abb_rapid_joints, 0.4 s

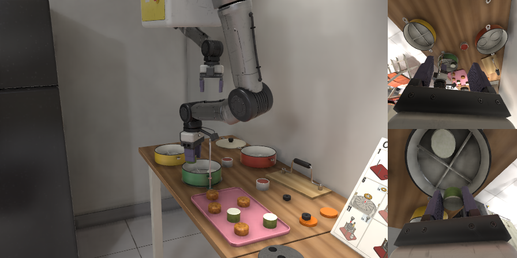R joints 14 8 -104 90 12 -79 -29, 63 51 89, 0 -1 -100, -76 -65 0, 39. L joints 60 65 -113 136 48 -62 -44, 235 255 302, -8 -12 -99, 82 -57 0, 70. Torso joints 622. Base. Camera -415 -1140 562, 36 89 -27, 93 -38 -1
T_ROB_R: MoveAbsJ [13.6,8.0,-103.9,89.8,11.7,-79.3,-29.0], vmax, fine, tool0;
T_ROB_R: g_MoveTo 38.5;
T_ROB_L: MoveAbsJ [59.8,65.3,-112.7,135.7,48.0,-61.8,-44.4], vmax, fine, tool0;
T_ROB_L: g_MoveTo 69.9;
Set_torso [622.4];
Set_base [0.0,0.0,0.0];

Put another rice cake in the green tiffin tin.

T_ROB_R: MoveAbsJ [12.8,6.8,-104.0,84.1,11.4,-74.9,-29.7], vmax, fine, tool0;
T_ROB_R: g_MoveTo 36.0;
